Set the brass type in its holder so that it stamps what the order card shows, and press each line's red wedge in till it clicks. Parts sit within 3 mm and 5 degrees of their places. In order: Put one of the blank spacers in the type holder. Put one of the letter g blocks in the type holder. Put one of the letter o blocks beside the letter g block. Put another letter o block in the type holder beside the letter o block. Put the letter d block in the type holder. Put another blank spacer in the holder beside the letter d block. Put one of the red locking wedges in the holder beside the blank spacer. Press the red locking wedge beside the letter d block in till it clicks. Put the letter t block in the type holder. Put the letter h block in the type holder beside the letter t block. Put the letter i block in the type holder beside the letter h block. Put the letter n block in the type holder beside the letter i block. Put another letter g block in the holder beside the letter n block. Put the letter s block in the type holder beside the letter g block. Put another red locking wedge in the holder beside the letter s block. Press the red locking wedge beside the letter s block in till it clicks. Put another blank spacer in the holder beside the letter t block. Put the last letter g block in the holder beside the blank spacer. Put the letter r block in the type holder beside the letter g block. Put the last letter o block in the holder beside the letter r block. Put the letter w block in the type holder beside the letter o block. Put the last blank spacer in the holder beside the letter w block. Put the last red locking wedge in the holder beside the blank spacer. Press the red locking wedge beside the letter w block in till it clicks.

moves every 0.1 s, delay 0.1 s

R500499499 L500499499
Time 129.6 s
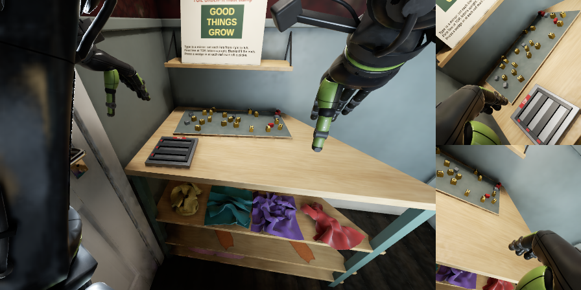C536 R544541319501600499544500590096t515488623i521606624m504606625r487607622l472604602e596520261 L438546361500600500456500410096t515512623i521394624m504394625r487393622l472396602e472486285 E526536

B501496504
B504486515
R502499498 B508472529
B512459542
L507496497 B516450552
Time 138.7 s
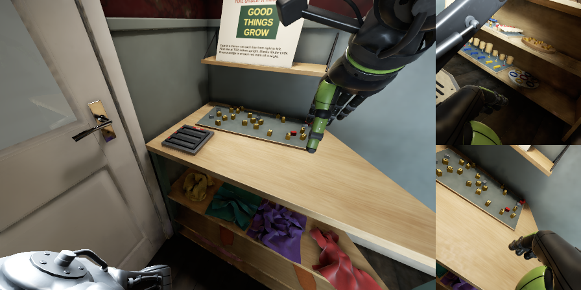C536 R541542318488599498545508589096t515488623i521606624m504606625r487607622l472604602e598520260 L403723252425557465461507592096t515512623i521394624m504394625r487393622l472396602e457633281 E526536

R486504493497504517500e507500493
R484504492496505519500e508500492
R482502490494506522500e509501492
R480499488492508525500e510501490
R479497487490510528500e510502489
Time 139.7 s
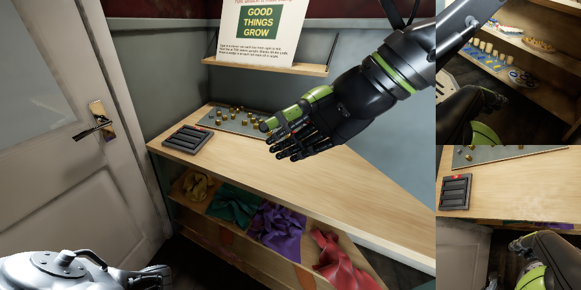C536 R516535307409540494531578554096t515488623i521606624m504606625r487607622l472604602e608522249 L403723252426557465461507592096t515512623i521394624m504394625r487393622l472396602e457633281 E526536

R489466493473521540500e512504483
R495463498470522541500e513505482
R503460502466523543500e513505481
R512459508463523544500e513506480
R520460513460522545500e512507480
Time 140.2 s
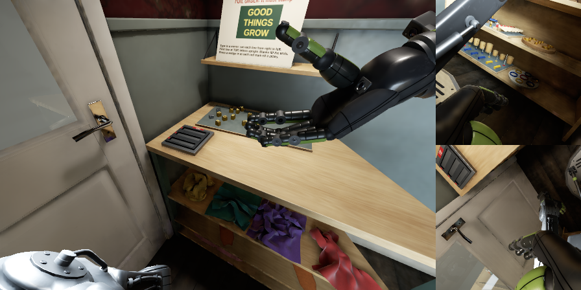C536 R516513309410472533469595498096t515488623i521606624m504606625r487607622l472604602e615524239 L402723252425556465461507592096t515512623i521394624m504394625r487393622l472396602e457633281 E526536

R530463518458522547500e511507479
R539468523457522549500e511507478
R549474526456522552500e510507478
R558481528456523554500
R564490528459523553500
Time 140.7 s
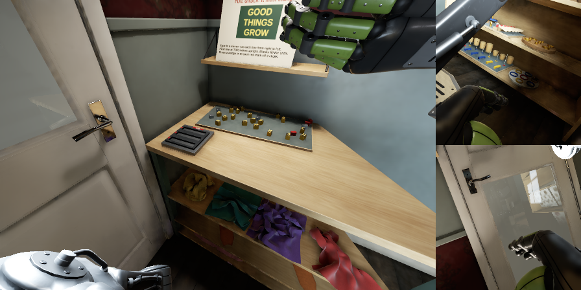C536 R541497323473467591404514477096t515488623i521606624m504606625r487607622l472604602e620527227 L402723252425557465461506592096t515512623i521394624m504394625r487393622l472396602e457633281 E526536

R566498525463523552500
R567505520468524550500
R567511514472525547500
R565516508475525544500e501498483
R561519501478526541500e500496484
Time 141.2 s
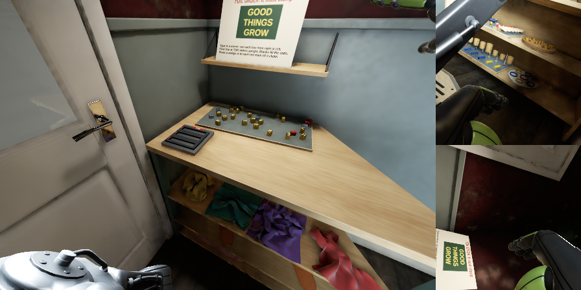C536 R578503333522525594434432533096t515488623i521606624m504606625r487607622l472604602e622527217 L402723252425556465461506592096t515512623i521394624m504394625r487393622l472396602e457633281 E526536

R557521494480527538500e499495486
R553524487482527536500e499496486
R549526482484527534500e499497486
R543528477486527533500e499497488
R537528473486527530500e499497488
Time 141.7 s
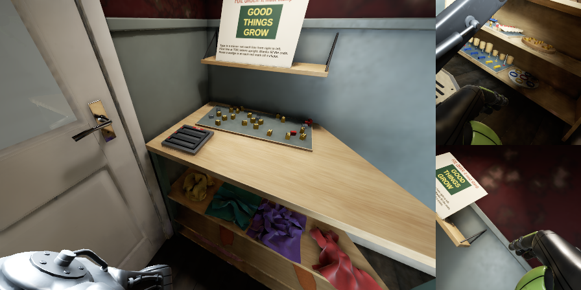C536 R606519324528571565512430571096t515488623i521606624m504606625r487607622l472604602e621526209 L402723252425557465461506592096t515512623i521394624m504394625r487393622l472396602e457633281 E526536

R531528470487526528500e499497489
R526527468488525526500e499499490 L500500500
R521525466488524523500e499499490
R516523466488523521500e498498492
R512520467489522518500e498497493
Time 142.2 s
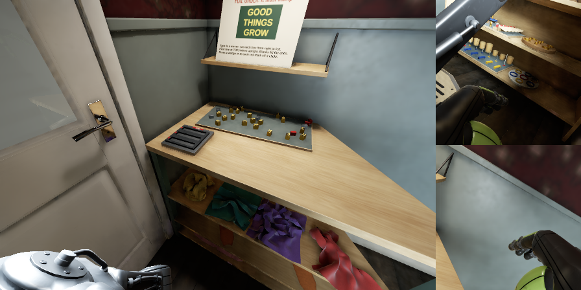C536 R619535306511592537570466563096t515488623i521606624m504606625r487607622l472604602e621526204 L402723252425557465461506592096t515512623i521394624m504394625r487393622l472396602e457633282 E526536

R508518468490520516500e499499493
R505515469490518514500e499499494
R503513472491516512500e499499495
R502510475492514510500e499499496
R501508478492512508500e499499496
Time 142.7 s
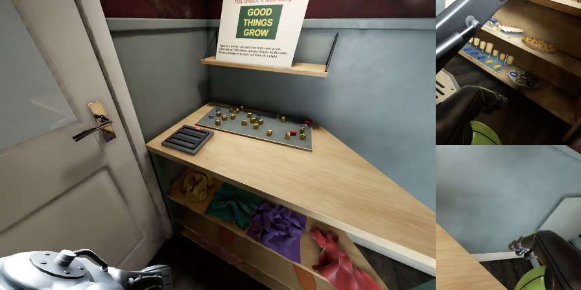C536 R621544289495598521592496539096t515488623i521606624m504606625r487607622l472604602e621526200 L402723252425557465461506592096t515512623i521394624m504394625r487393622l472396602e457633281 E526536

R500506481493510506500
R499504485495508505500
R499503489496506504500
R499501492497504502500
R499500496498502501500
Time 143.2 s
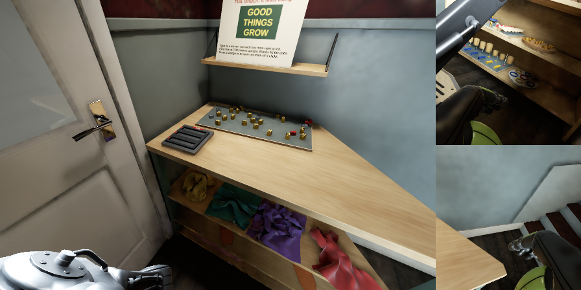C536 R621546281489598514597507525096t515488623i521606624m504606625r487607622l472604602e620526199 L402723252425557465461506592096t515512623i521394624m504394625r487393622l472396602e457633282 E526536

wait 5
R499499501
hold
hold
B500500501
B503501506
B509503516
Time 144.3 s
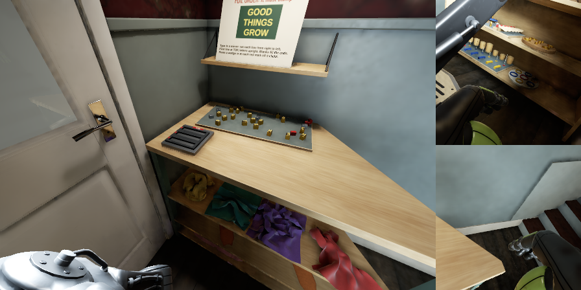C536 R621546280489599513597508525096t515488623i521606624m504606625r487607622l472604602e621526200 L402723252425557465461506592096t515512623i521394624m504394625r487393622l472396602e457633282 E526536

B515506528
B521509539
B526511549
B530513558
R499499501 B534515565
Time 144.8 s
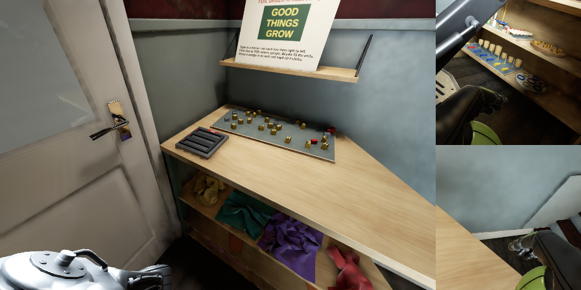C536 R621546281489599513597508525096t515488623i521606624m504606625r487607622l472604602e621526204 L402723253425557465461506592096t515512623i521394624m504394625r487393622l472396602e456633283 E526536

B537517571
B539518575
B540518578
B541519579
B541519579
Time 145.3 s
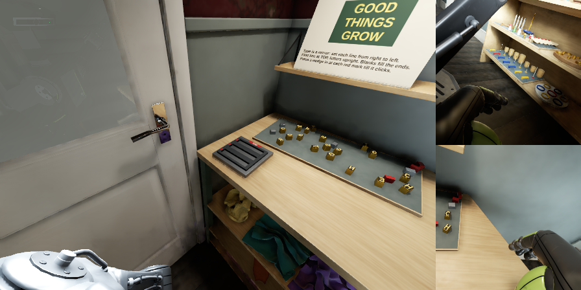C536 R621546280489599513597508525096t515488623i521606624m504606625r487607622l472604602e621526205 L402723252425557465461506592096t515512623i521394624m504394625r487393622l472396602e455633283 E526536

B540518577
B537517573
B535516568
B531514561
B527512553
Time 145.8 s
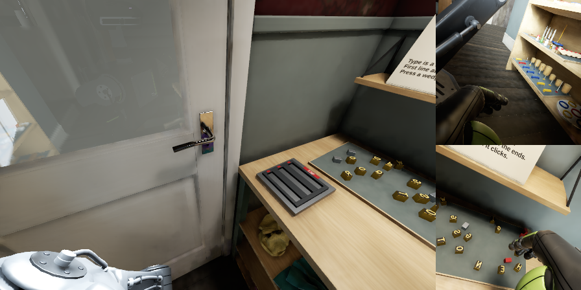C536 R621546280489599513597508525096t515488623i521606624m504606625r487607622l472604602e621526203 L402723252425556465461507592096t515512623i521394624m504394625r487393622l472396602e456633282 E526536

B522510543
B518507533
B512504522
B506502511
hold
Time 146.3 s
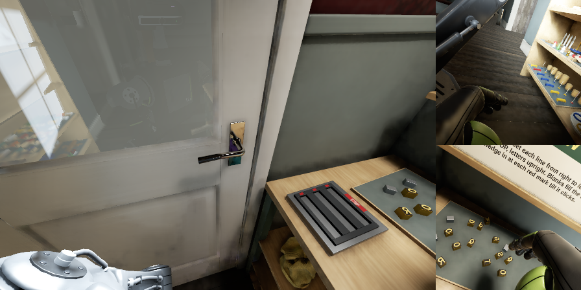C536 R621546280489599512597508525096t515488623i521606624m504606625r487607622l472604602e620526198 L402723252425556465461507592096t515512623i521394624m504394625r487393622l472396602e457633281 E526536

hold
hold
hold
hold
E496500
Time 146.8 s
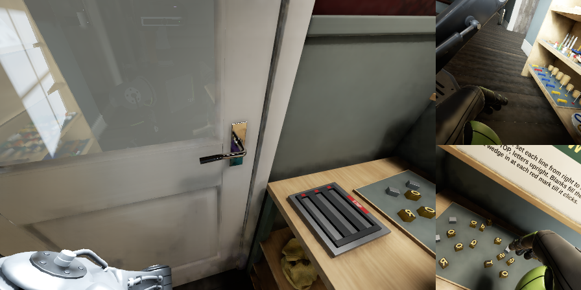C536 R621546280489599513597508525096t515488623i521606624m504606625r487607622l472604602e620526199 L402723252425557465461506592096t515512623i521394624m504394625r487393622l472396602e457633282 E526536

E478498
E448494
E413490
E385487
E369486
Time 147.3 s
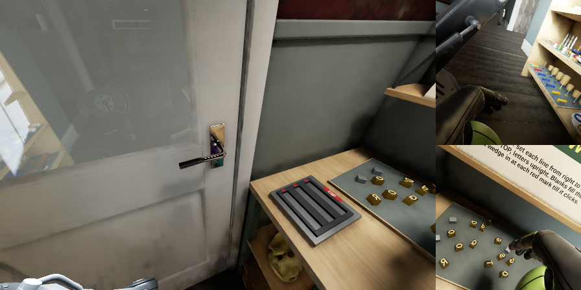C535 R605547308486599510588508547096t515488623i521606624m504606625r487607622l472604602e624526229 L400723229436557448441506580096t515512623i521394624m504394625r487393622l472396602e446633270 E512535

E369486
E384487
E414490
E450494
hold
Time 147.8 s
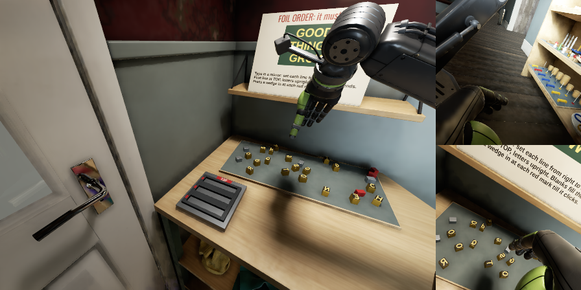C531 R540548355483599500545508589096t515488623i521606624m504606625r487607622l472604602e601528301 L417725172477557421405506531096t515512623i521394624m504394625r487393622l472396602e431635233 E477531

hold
hold
hold
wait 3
Ri499500500m500490500r500497501
Ri497500500m500466493r500476499l501488505
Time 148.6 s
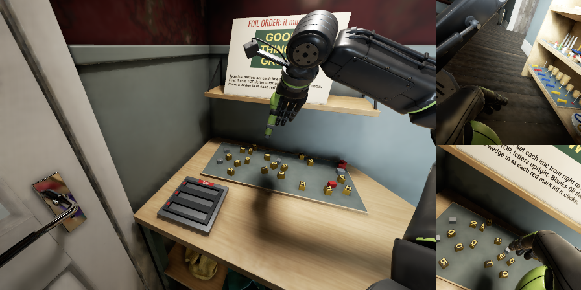C531 R534548357483599499540508591096t515488623i521606624m504604625r487606622l472604602e598528306 L420725169481557420404506527096t515512623i521394624m504394625r487393622l472396602e431635230 E474531

Ri495500500m501445471r501442481l505457504
Ri495500500m502451457r502440455l507437481
Rm502473461r502462451l505450456
Rm501492479r501489467l503477458
Rm500498493
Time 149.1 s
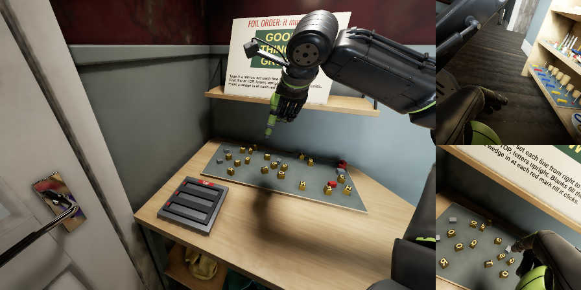C531 R534548357483599499541508591072t515488623i515605624m506544579r489540573l478537569e598528306 L420725169481557420404506527096t515512623i521394624m504394625r487393622l472396602e431635230 E474531

Rm500499495r501500498l500501491
Rm500500496r501500498l500501496
R499496499500501500500t500508502i500486502r500500496l500501497
R497488497499503502500t500512502i500483502
R492482494497507505500t500511501i500485501
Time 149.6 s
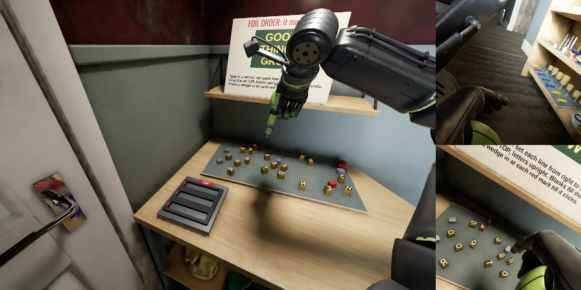C531 R534546357482598499542509590059t515494625i515594626m506544574r490540567l478539560e597527306 L420725169481557420404506527096t515512623i521394624m504394625r487393622l472396602e431635230 E474531

R485482488496514509500t500511500i500489500
R478487482495519513500t500509500i500489500
R475494479495521516500t500510500i500489500
R476500479496521516500t500510500i500489500
R479501481498518514500t500509500i500495500e497493497
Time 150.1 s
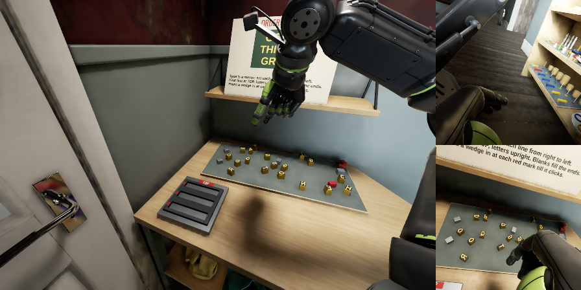C530 R522541348459591502565528571035t515510625i515576626m506544574r490540567l478539560e592521307 L420725169481557420404506527096t515512623i521394624m504394625r487393622l472396602e431635230 E474531

R484500485499514511500t500509500i500495500
R488499489499510508500t500509500
R491499493499506506500t500504499i500491498m500500499r500501499l501500499
R495499497500503503500i500499500m501500500l501500500
Rt500502500m500500501
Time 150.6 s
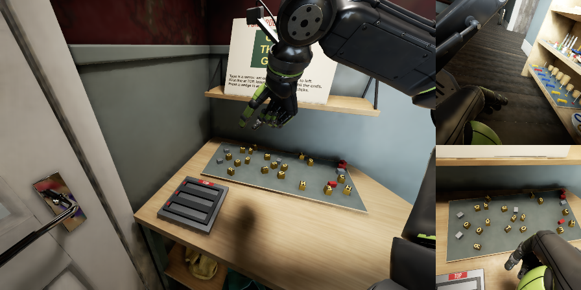C530 R516541343447584509571538559021t515520624i515568625m506544574r490540566l479539559e592519306 L420725169481557420404506527096t515512623i521394624m504394625r487393622l472396602e432635230 E474531

Rm500500501
hold
R500497500500498500500
R504490502498494499500
R511485504496488498500
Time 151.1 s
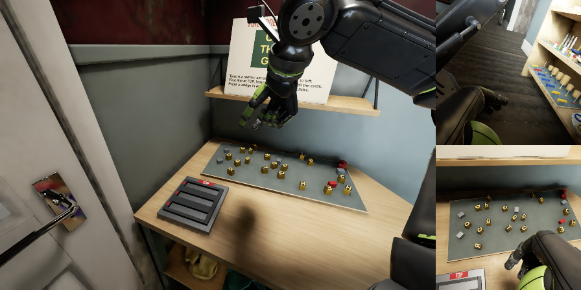C530 R517539343447585506569538561021t515522625i515572626m506543574r490540566l479539560e592519306 L420725169481557420404506527096t515512623i521394624m504394625r487393622l472396602e432635230 E474531

R520484508494480496500
R528487511493472495500
R533492513491465493500
R535496514491462490500e502506503
R535499514493460488500e499501502
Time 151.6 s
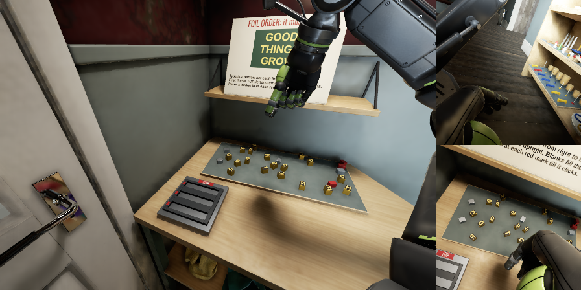C531 R533534348464588469534544583021t515522625i515572626m506543574r490540566l479539560e594524307 L420725169481557420404506527096t515512623i521394624m504394625r487393622l472396602e431635230 E474531

R534500513495460488500e497494499
R535500512496460487500e496488495
R536498510499460486500e497486492
R536499509501460486500e499490493
R537500508502460486500e503496494
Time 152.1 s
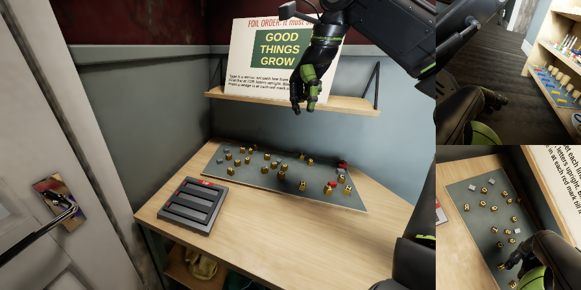C531 R555534353516588455480547586021t515522625i515572626m506543574r490540566l479539560e593519305 L420725169481556420404506527096t515512623i521394624m504394625r487393622l472396602e431635230 E474531

R537500506504460487500e508503494
R536500505506462488500e514510493
R533500505507465489500
R529499504507468491500
R524499503506474493500
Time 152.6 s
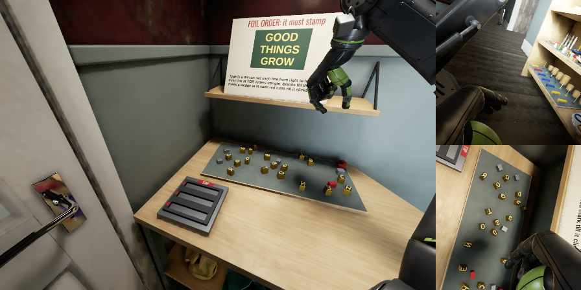C531 R575534357554583489439548563021t515522625i515572626m506543574r490540566l479539560e600525301 L420725169481557420404506527096t515512623i521394624m504394625r487393622l472396602e431635230 E474531

R519498503505479495500
R513498502504485496500
R508499501503490497500e505511501
R503499501
hold
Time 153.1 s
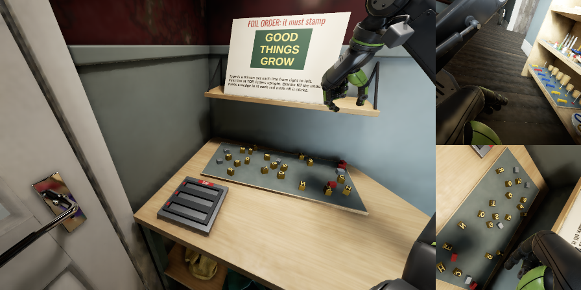C531 R583534359560580509428549549021t515522625i515572626m506543574r490540566l479539560e603530301 L420725169481557420404506527096t515512623i521394624m504394625r487393622l472396602e431635230 E474531

R498499500500500500500
hold
R497501499500500501500t500503499i500497499
R493508497501500503500t500508498i500492498m500500499r500500499l500500499
R486517495503500506500t500502500i500498500m500500499r500499500l499500500
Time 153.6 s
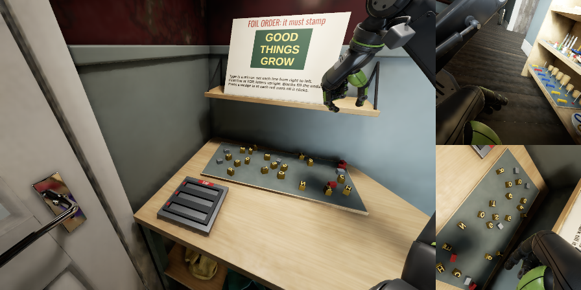C531 R581536359558581509427547549016t515525624i515568625m506543574r490540566l479539559e604532300 L420725169481557420404506527096t515512623i521394624m504394625r487393622l472396602e431635230 E474531

R478527496505500509500t500508499i501493499m500500498r500500499l500500499
R474536502506499512500t500497501i500502501m500500499
R473545515507499514500m500500501r500500501l501500501
R476550527508499514500i499504501r500500501
R481552534507499512500l500500501
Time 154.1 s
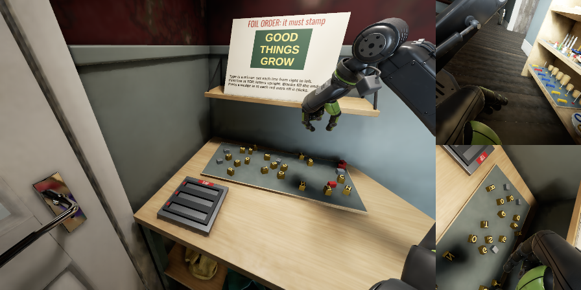C530 R568557364540590520418524552016t515525624i516568625m506543574r490540566l479539560e610548299 L420725169481557420404506527096t515512623i521394624m504394625r487393622l472396602e431635230 E474531

R487552538506499510500
R491552541505499509500
R494551541505500508500
R496548537505500506500
R497542533504500505500
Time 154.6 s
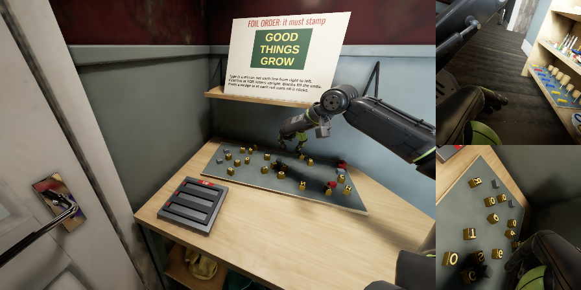C531 R563584385526593528416507553017t515524624i515569626m506543574r490540566l478539560e611554299 L420725169481557420404506527096t515512623i521394624m504394625r487393622l472396602e431635229 E474531

R498533529504499504500
R498525524504499503500
R499519516503500502500
R500513509
R500506503
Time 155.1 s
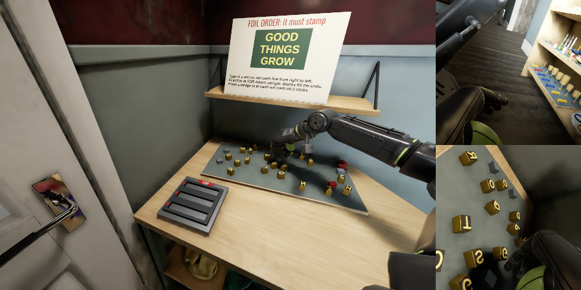C531 R562598395521592532415501553017t515524624i515569626m506543574r490540566l478539560e608553303 L420725168481557420404506527096t515512623i521394624m504394625r487393622l472396602e431635229 E474531

hold
hold
R498507499
R498515499500501500500
R499516499
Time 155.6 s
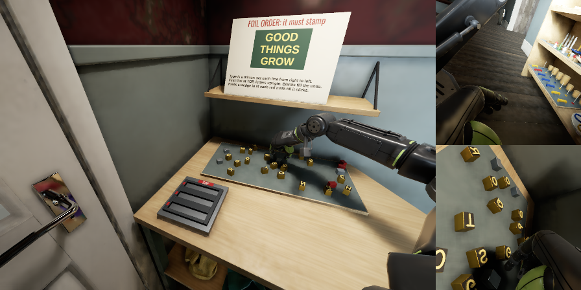C531 R562602395521592532415501553017t515524624i515569626m506543574r490540566l478539560e608553303 L420725169481557420404506527096t515512623i521394624m504394625r487393622l472396602e431635229 E474531

R499511500
R498505499
hold
R499499500
hold
Rt500506500i500494500
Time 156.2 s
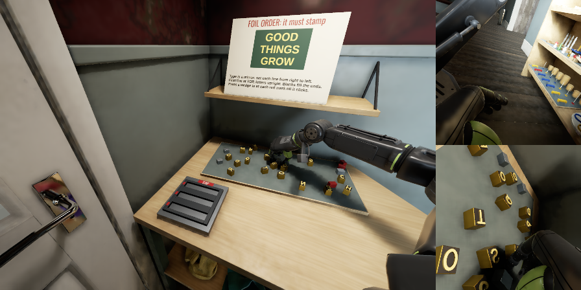C531 R562605395521592532416501554017t515524624i515569626m506543574r490540566l478539560e608554303 L420725169481557420404506527096t515512623i521394624m504394625r487393622l472396602e431635229 E474531

hold
Ri500494500
Rt499505500i500494500
hold
Ri500498500
